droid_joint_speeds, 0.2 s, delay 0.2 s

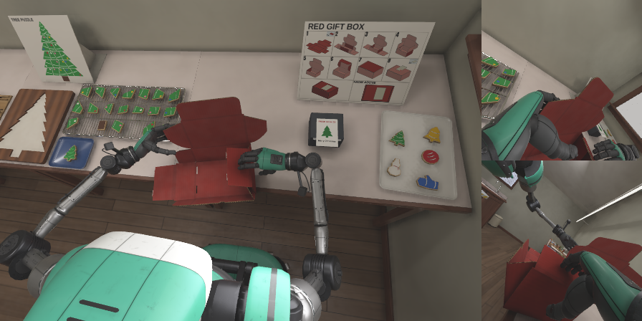R joints 25 26 -9 92 104 -85 -74, 459 -101 886, 0 65 -76, -1 76 65, 77, tips 15 1 124, 21 93 125, 4 93 125, -12 93 121, -27 90 109. L joints 22 72 -30 113 145 -17 9, 510 167 985, 7 -98 -17, -99 -9 7, 79, tips 15 0 124, 21 -93 126, 4 -94 125, -12 -95 122, -27 -94 107. Torso joints 236. Base. Camera 149 -210 1764, 36 16 -92, 13 -98 -12

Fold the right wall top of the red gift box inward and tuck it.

[0.00, 0.00, 0.00, -0.01, 0.00, 0.00, -0.01, 0.22, 0.000, 0.000, 0.000, 0.000, -0.001, 0.005, 0.000, 0.000, 0.000, 0.000, 0.000, 0.000, 0.000, 0.000, 0.000, -0.34, -0.06, 0.34, 0.07, -0.25, -0.03, 0.18, 0.17, 0.000, 0.000, 0.000, 0.000, 0.000, 0.000, 0.000, 0.000, 0.000, 0.000, 0.000, 0.000, 0.000, 0.000, 0.000, 0.002, 0.000, 0.000, 0.00]
